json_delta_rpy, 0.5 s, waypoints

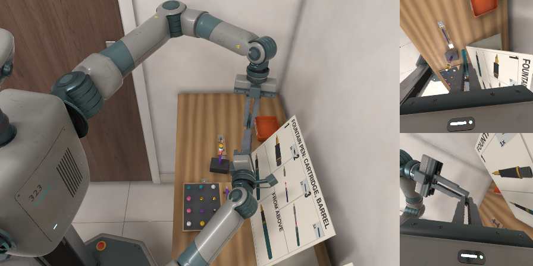R 542 395 226, -2 100 0, 28 0 -96, 9. L 539 447 233, 0 -18 -98, 100 2 0, 11. Base. Camera 513 -307 978, -13 66 -74, 98 20 1

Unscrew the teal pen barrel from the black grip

{"right": {"position": {"x": -1.0, "y": 0.1, "z": -0.1}, "rotation": {"roll": -0.4, "pitch": 24.1, "yaw": 0.2}, "grip": 0.19}, "left": {"position": {"x": 0.9, "y": 0.3, "z": -1.0}, "rotation": {"roll": 0.2, "pitch": -0.2, "yaw": 0.2}, "grip": 0.00}, "base": {"forward": -0.1, "left": 0.0, "turn_left": 0.0}}
